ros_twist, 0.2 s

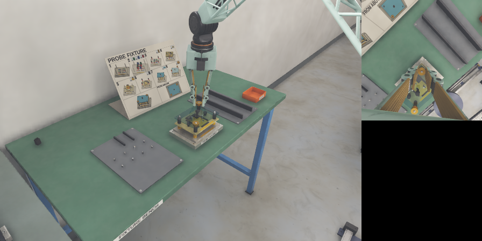R 898 -262 119, 0 0 -100, -79 -61 0, 25. Base. Camera 277 534 710, 55 -60 -57, -73 -68 1

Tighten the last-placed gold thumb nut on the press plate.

twist: {linear: {x: 0.000, y: 0.000, z: 0.000}, angular: {x: 0.00, y: 0.00, z: -1.46}}
gripper: {position: 0.010}
cmd_vel: {linear: {x: 0.000, y: 0.000}, angular: {z: 0.00}}
